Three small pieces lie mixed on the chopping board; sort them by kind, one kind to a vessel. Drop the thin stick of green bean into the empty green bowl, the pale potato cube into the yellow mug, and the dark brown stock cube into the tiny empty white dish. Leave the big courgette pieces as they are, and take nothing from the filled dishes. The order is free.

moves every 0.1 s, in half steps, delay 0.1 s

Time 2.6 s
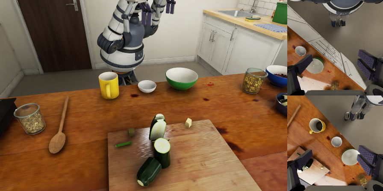C535 R494540425500600500554500584120e489512486 L526540492499600500554501584120e532512552

hold
R500502500
R496508496504494502500
R491518487507488509500
R484532479513478513500e490498469
R478546470517468517500e483496459
R473556464523456520500e476496448
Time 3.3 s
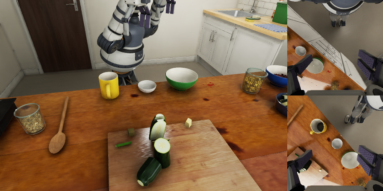C535 R492544423494600506546498589120e487512480 L526540492499600500554501584120e532512553

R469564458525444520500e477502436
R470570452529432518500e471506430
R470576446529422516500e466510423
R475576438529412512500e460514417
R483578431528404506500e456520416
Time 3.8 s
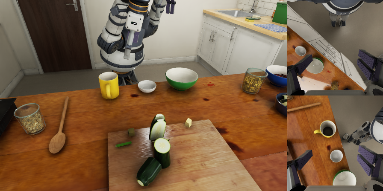C535 R485560411472594519496480598120e480514463 L526540492499600499554501584120e532512553

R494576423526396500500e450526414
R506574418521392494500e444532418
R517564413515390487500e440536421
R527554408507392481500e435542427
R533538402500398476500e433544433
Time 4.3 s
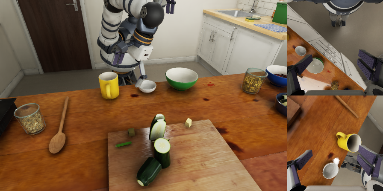C535 R486578390464593504419466548120e468522443 L526540492500600499554501584120e532512553

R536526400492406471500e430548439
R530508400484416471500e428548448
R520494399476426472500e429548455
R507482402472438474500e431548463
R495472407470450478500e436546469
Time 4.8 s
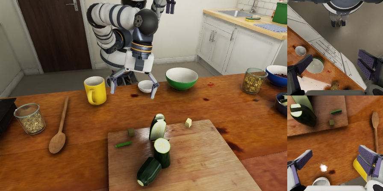C535 R492580367491597476402488487120e453534430 L526540492499600499554501584120e532512553

R482472416469460482500e440546473
R474472426471470486500e450540478
R471474438475480488500e455534487
R472480452481486493500e469528490
R477486464484492495500e476518494
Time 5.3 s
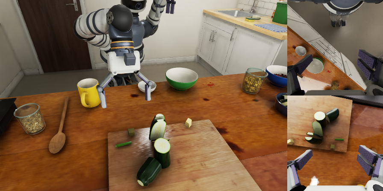C535 R486574350510590458407494465120e442543426 L526540492499600500554501584120e532512553

R485492481e486512497
hold
R500498498498500500500
hold
hold
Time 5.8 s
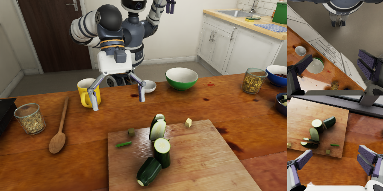C535 R485573348511588454407493464120e440545425 L526540492499600500554501584120e532512552

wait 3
R500512496500500500460
R501526490500500500460e499518492
R503548480500500500460e503526488
R504564472e507530484
R506576468
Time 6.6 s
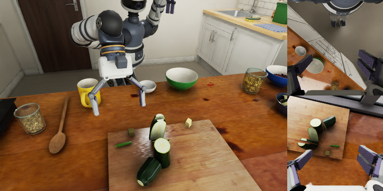C535 R485579345511588454407493464116e441549423 L526540492499600500554501584120e532512552

R506576468498502500460
R506570472498502500476
R504556476
R503538484
R503522492
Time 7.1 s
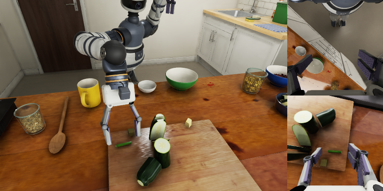C535 R486595339511588454407493465061e444554421 L526540492500600500554501584120e532512553

R502508496
hold
hold
hold
R500502500
R500508500502498500500
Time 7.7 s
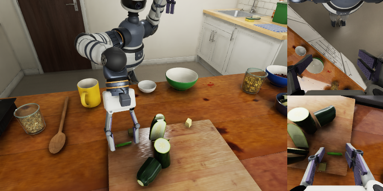C535 R487597338511588454407493465061e444555421 L526540492499600500554501584120e532512553

R500512500
R500512500
R500510502
R500500500
hold
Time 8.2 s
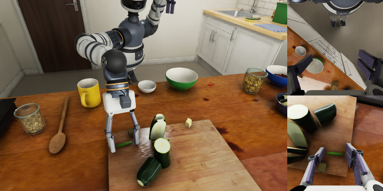C535 R487598338511588454407493464061e444555421 L526540492499600500554501584120e532512553

hold
hold
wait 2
R500498502498502500490
R498498502498502500483
hold
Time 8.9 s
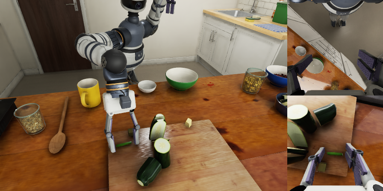C535 R487598338511588454407493464061e444555421 L526540492499600500554501584120e532512553

hold
hold
hold
hold
hold
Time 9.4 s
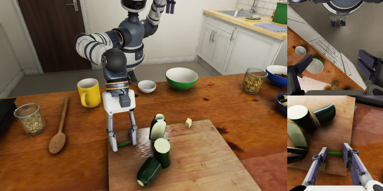C535 R486598338511588453407492465046e443555421 L526540492499600500554501584120e532512553

hold
R502488500
R502472500
R504442504502502498500
R507418513504502498500
R522408534506502500500
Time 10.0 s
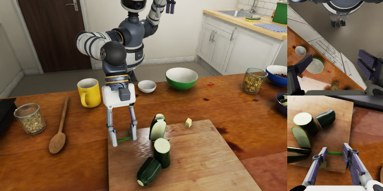C535 R487586340511589455406494465046e446551422 L526540492499600500554501584120e532512553

R538414557506502500500
R554436582506504500500
R561456595508504501500
R566478603508504501500e493480510
R568490605508504501500
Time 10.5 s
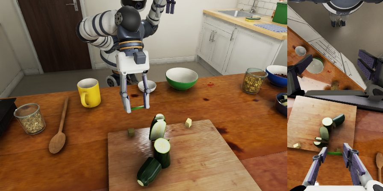C535 R499574357510590458406495468046e447542426 L526540492499600500554501584120e532512552

R568498607508504501500
R568498607510502501500
R568498607510502501500
R570500608510502499500e531478510
R568500607510504499500e535478513
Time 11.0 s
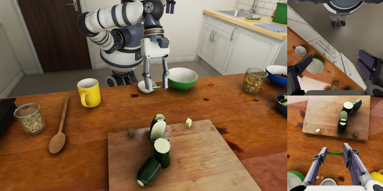C535 R517573385508593463405497470046e450537429 L526540492500600500554500584120e532512552

R568500607510504501500e543476515
R568500607510504501500e551472520
R570500608510502501500e554474522
R570504608510502499500e556478524
R570504606508502499500e560478529
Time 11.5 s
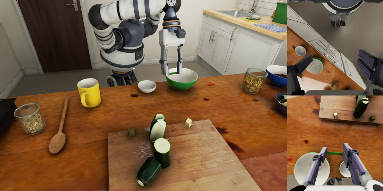C535 R533573411507595469404498473046e461531434 L526540492499600500554500584120e532512553

R569512601508504499500e562482531
R565516595508504501500e562488529
R551518572
R535514547
R516512523504500498500
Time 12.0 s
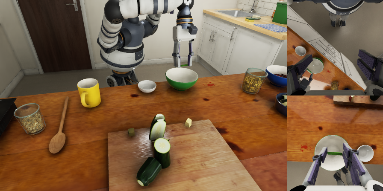C535 R545576428506596472403499475046e474527440 L526540492499600500554500584120e532511553

hold
hold
hold
R500514500
R500532502500498500500
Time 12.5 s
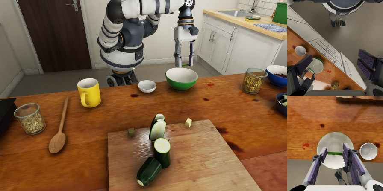C535 R545577428507596473403500475046e475528440 L526540492499600500554501584120e532511553

R500558502
R500576502
R500582502
R500574500
R500552500
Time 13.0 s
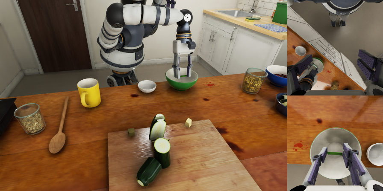C535 R545593429506596473403499475046e475532436 L526540492499600500554501584120e532511553

R500532500500500500508
R500514500
hold
hold
hold
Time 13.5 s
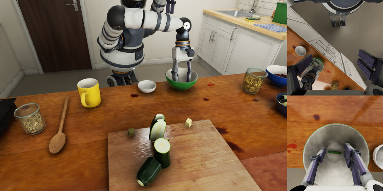C535 R545597429506596473403499475054e475533436 L526540492499600500554501584120e532511553

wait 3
R500484500e498502498
R498468498500502500500
R493444489502512496500
R484428479503526492500
R471428462503538490500
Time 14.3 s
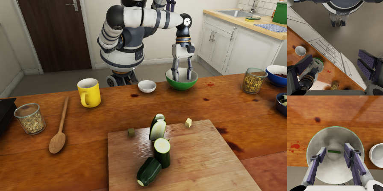C535 R545590427507596474402501479054e473531436 L526540492499600500554501584120e532511553

R460442449505542490486
R453462436505542490500
R449476430505542490500e457508483
R445486426503542490500e457512481
R443494426503542492500e457516481
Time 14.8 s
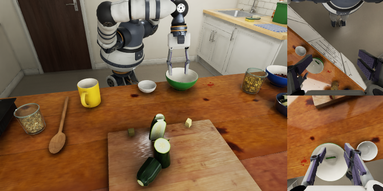C535 R534579414506597476401510513046e463531434 L526540492499600500554501584120e532512553

R443496426503542490500
R445500426503542492500
R445500426503542492500
R445500428503542492500
R445500428503544490500
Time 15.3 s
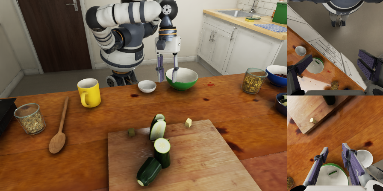C535 R520578394506597477415517550040e454534430 L526540492499600500554501584120e532512553

R445500428503542490500
R445500426503542492500e483520489
R445500426503542492500
R445502426503544492500
R445504426503544492500
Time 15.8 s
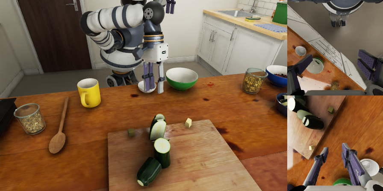C535 R507578377505598479439520577040e450538428 L526540492499600500554501584120e532512553

R445506426501542492500
R447508426501542492500
R447514426501542492500
R451518428501540492500
R462518441500530496500
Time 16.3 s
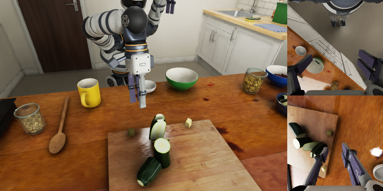C535 R495580361505598480467521592040e455542425 L526540492500600500554501584120e532512553

R475514458500520498500
R490508477
hold
hold
hold
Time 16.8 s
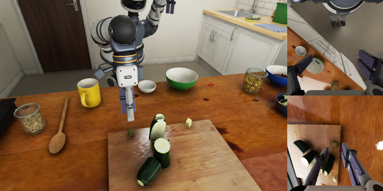C535 R490583354505598480479521596040e461546425 L526540492500600500554501584120e532512553

R500500500
hold
hold
hold
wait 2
R502512496500502500500
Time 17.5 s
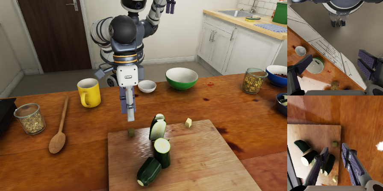C535 R490583354504598480479521595040e460545425 L526540492499600500554501584120e532512553

R502528494
R503548490
R503560488
R503556488
R503546492
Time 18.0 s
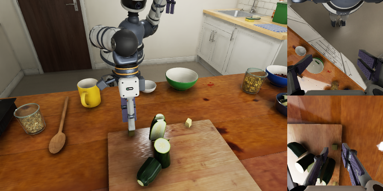C535 R491594352504598480480521596040e459549423 L526540492499600500554501584120e532512553

R500526494
R500516498500500498473
R498508498
R500506500
R500504500
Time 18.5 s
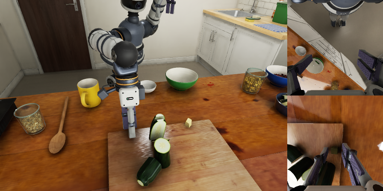C535 R491598351505598480480521596040e458551422 L526540492499600500554501584120e532512553

hold
hold
hold
hold
R500500500500500502493
hold
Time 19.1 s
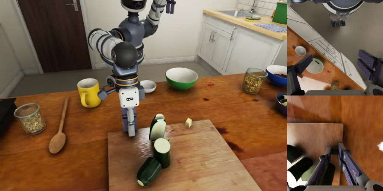C535 R491598351505598480480521596019e458551422 L526540492499600500554501584120e532512553

R500500500500500500504
hold
hold
R502492504
R501482510
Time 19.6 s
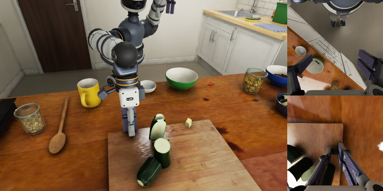C535 R491597351505598480480521596019e457551422 L526540492499600500554501584120e532512553

R504464526502502500500e480484504
R507452545504502500500
R513446571506502500500
R517452592510502501500
R520464606512504501500
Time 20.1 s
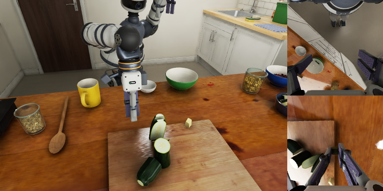C535 R494587366504598482482518597019e448544425 L526540492499600500554501584120e532512552

R522476612514504503500
R522486612514504503500
R521492614514504501500e470508500
R521496616514504501500e477522492
R521498614514504501500e485526491
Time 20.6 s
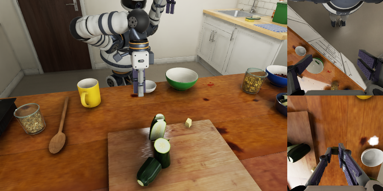C535 R498584390502599489484511598019e439543426 L526540492499600500554501584120e532512553

R521502614514504503500e494518494
R521506614514504503500
R520510608512504501500e502506496
R521516600512504501500e506508494
R515516573
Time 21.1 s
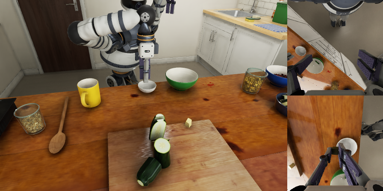C535 R504586418500600497488503599019e438546425 L526540492500600500554500584120e532512553

R508514549508502501500
R504506524
hold
hold
hold
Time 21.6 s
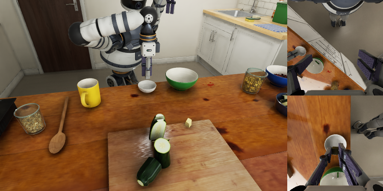C535 R505587422500600500489500599019e439546425 L526540492499600500554501584120e532512553

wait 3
R500512500
R500526500
R500542500
R500548498
R500540498
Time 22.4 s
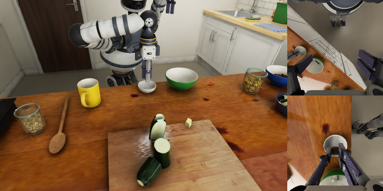C535 R505592422500600500489500599019e438548424 L526540492499600500554501584120e532512553

R498526500500500500515
R500510500500500500510
hold
R500500500
hold
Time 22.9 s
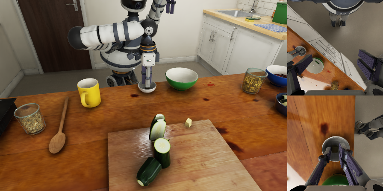C535 R505597422500600500489500599030e438550424 L526540492499600500554501584120e532512553

hold
hold
hold
R502488496
R507474488
R514454473496510496500
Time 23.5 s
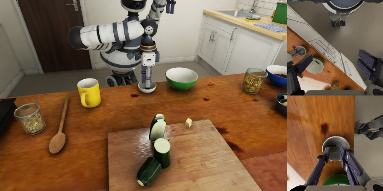C535 R505594420500600500489500599029e438549424 L526540492499600500554501584120e532512553

R523442460493520491500
R530442442489530487500
R535452430489534485511
R538466421489538483500
R540476417489538483500e528494500
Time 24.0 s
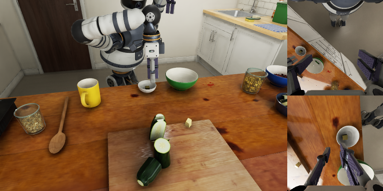C535 R513582405510599492515507599029e443543426 L526540492500600500554501584120e532512553

R543484415489538481500
R545492415490538479500
R545496413490536479500
R545500413490536479500
R545502413492536477500
